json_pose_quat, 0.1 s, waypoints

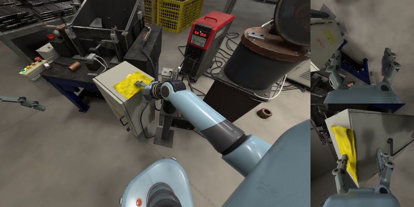R 473 -172 791, 76 21 -62, -60 -16 -79, 79. L 501 241 891, 0 0 -100, 0 100 0, 104. Camera 132 -40 1194, 48 -32 -82, -55 -84 0
{"right": {"position": [0.473, -0.172, 0.791], "rotation": [0.349, -0.715, 0.545, -0.264], "gripper": 0.079}, "left": {"position": [0.501, 0.241, 0.891], "rotation": [0.001, 0.000, -1.000, 0.000], "gripper": 0.104}}

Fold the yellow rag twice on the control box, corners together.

{"right": {"position": [0.472, -0.173, 0.795], "rotation": [0.347, -0.716, 0.546, -0.261], "gripper": 0.078}, "left": {"position": [0.500, 0.241, 0.890], "rotation": [0.000, 0.000, -1.000, 0.000]}}
